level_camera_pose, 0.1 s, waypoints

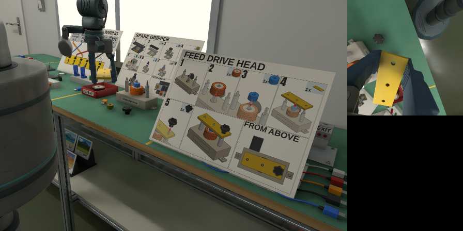R -265 239 905, 0 100 0, -98 0 -21, 52. Base. Camera 364, 2 37 93, 100 -6 0
R434560476500600500402500479052 B500500500

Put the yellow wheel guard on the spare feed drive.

R439559478501600500405501468043
